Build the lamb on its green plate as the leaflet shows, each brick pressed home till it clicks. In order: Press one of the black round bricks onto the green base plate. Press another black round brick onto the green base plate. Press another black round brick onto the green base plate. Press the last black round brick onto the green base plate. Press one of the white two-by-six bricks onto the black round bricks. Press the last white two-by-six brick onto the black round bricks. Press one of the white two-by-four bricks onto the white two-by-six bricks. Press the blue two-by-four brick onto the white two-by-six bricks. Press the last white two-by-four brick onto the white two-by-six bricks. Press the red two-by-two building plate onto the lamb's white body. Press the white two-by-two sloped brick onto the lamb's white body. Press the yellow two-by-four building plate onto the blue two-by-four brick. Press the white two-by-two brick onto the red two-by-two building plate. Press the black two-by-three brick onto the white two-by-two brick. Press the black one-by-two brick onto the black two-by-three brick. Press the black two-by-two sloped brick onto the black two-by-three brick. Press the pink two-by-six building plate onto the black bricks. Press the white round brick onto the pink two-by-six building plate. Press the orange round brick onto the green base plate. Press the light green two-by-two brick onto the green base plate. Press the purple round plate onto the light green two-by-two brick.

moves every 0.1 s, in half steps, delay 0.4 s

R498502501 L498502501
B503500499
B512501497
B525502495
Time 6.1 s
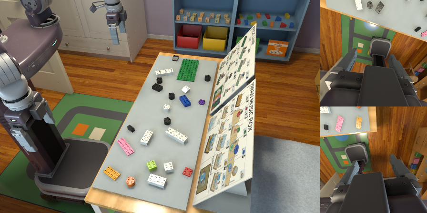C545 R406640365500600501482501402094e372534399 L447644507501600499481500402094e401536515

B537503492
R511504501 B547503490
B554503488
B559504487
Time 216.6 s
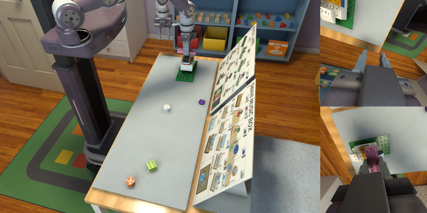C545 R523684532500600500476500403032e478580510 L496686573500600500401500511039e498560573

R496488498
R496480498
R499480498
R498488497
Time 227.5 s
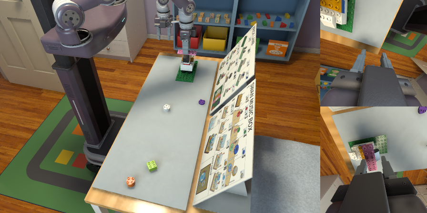C545 R522678527501600500476501403045e477572507 L496684568496600500401496513045e497558567

R445516366498490501500 L504508414502514499500e469504430
R445522363498490501500 L505510411502514499500
R447524365498490501500 L503514412502514499500
R445524366498488501500 L500516412500514500500
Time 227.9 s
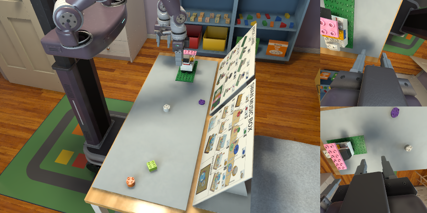C545 R511678500501600500482501402045e476562492 L495685549494600502402493521045e495559549

R444526367498488501500 L500516412499516498500
R445526366497490502500 L500516412499516498500
R446526367496490501500 L502518410499514498500
R446528367497488500500 L502520410497514500500
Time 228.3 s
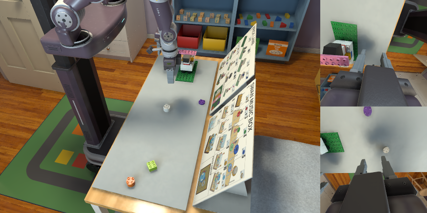C545 R501682472501600501489501401045e476560472 L496687530494600505405493530045e489562534

R448530366498488501500 L502520410497514500500
R447530365498490501500 L500520412498514501500
R446530367496490501500 L502520413500514500500
R446530367496490501500 L502522413499514498500
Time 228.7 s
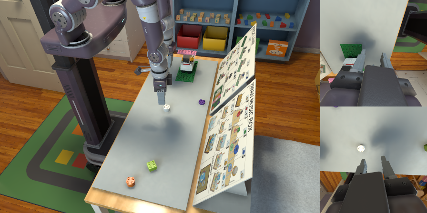C545 R490687444500600501498501400045e472563450 L496690511495600506409493540045e484567522

R446530367496490501500 L502524413497514500500
R446530367497490500500 L503526415497512500500
R446532370498492501500 L503528415497512500500
R448532373497492502500 L502528418498510497500
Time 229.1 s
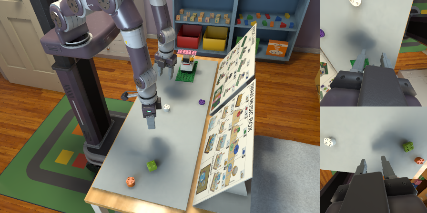C545 R479693416500600501506501400045e462570429 L496694492495600507413492549045e480575512

R454528387497494502500 L503528428495508496500
R461524406496494501500 L503528442492506496500
R474518437 L502526463491504494500
R484512462 L503520480490502493500
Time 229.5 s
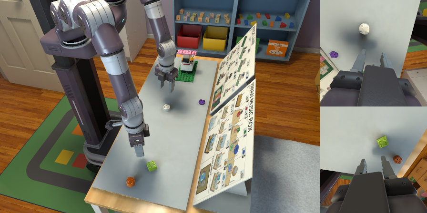C545 R467700385500600502514501401045e447584410 L496700471496600507419493558045e475590502

R492506483
R496502495
L501502502
hold
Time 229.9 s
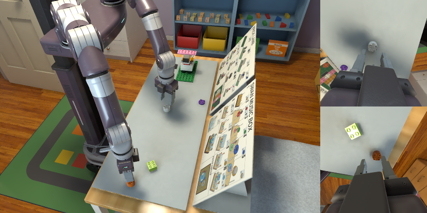C545 R461704368500600501517501401045e442592406 L496704460498600504421496561045e474597500

hold
hold
hold
hold
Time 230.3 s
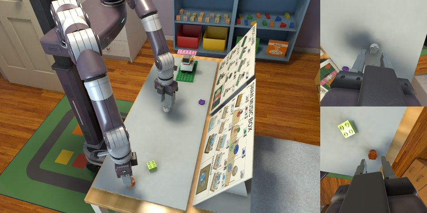C545 R460705366500600500517500401045e441594405 L496705459500600501421500562045e473597500

R499500506 L499502506
hold
R501500504
R500500503 L500500503
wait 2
